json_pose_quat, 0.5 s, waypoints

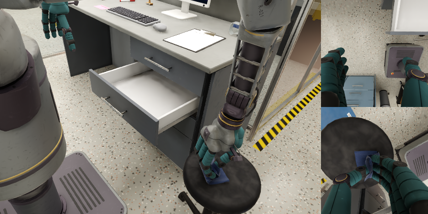R 574 -465 610, -8 5 -100, -86 50 9, 0, tips 0 -25 230, 37 0 233, 0 3 234, -37 0 233. L 419 478 881, 0 0 -100, 0 -100 0, 202, tips 0 120 232, 37 -117 234, 0 -117 234, -37 -117 234. Camera 11 -722 1324, 56 57 -60, 74 -67 6
{"right": {"position": [0.574, -0.465, 0.610], "rotation": [0.022, 0.499, -0.865, -0.042], "gripper": 0.000, "thumb": [0.000, -0.025, 0.230], "index": [0.037, 0.000, 0.233], "middle": [0.000, 0.003, 0.234], "ring": [-0.037, 0.000, 0.233]}, "left": {"position": [0.419, 0.478, 0.881], "rotation": [0.001, -1.000, 0.000, 0.001], "gripper": 0.202, "thumb": [0.000, 0.120, 0.232], "index": [0.037, -0.117, 0.234], "middle": [0.000, -0.117, 0.234], "ring": [-0.037, -0.117, 0.234]}}

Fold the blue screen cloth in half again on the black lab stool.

{"right": {"position": [0.559, -0.457, 0.644], "rotation": [0.020, 0.488, -0.871, -0.043], "thumb": [0.000, -0.023, 0.229], "middle": [0.000, 0.001, 0.233]}, "left": {"position": [0.420, 0.478, 0.881], "rotation": [0.000, -1.000, 0.000, 0.000]}}
